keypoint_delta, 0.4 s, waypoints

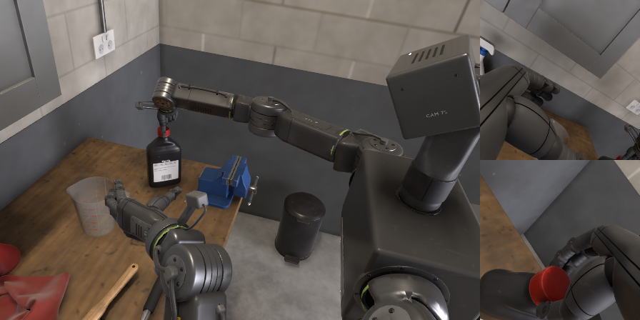R -189 601 1004, 0 100 0, -15 0 99, 35, tips 12 12 105, 21 60 106, 5 59 105, -8 34 48, -18 34 44. L -114 389 451, -2 19 98, 100 1 1, 81, tips 13 10 103, 18 -89 104, 3 -89 105, -11 -90 102, -24 -88 86. Camera 823, 6 57 82, 99 -11 0

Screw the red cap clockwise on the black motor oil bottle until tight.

R499502500503500483498500517t501491499i500512500m500513500r500500501l500499500 L500500501499500499499500499
